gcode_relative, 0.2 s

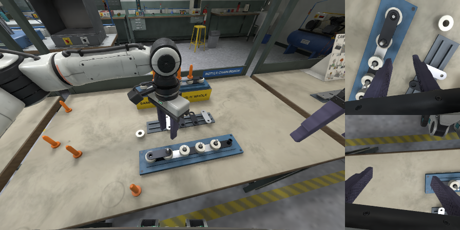R 315 -389 199, 0 0 -100, 0 100 0, 128. L 403 16 97, -1 0 -100, 72 70 -1, 45. Base. Camera 150 0 448, 69 0 -72, 0 -100 0

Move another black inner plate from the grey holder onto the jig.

T2 G91 G1 X17.1 Y-6.2 Z-2.2 A0.0 B-0.3 C8.0 S45.2
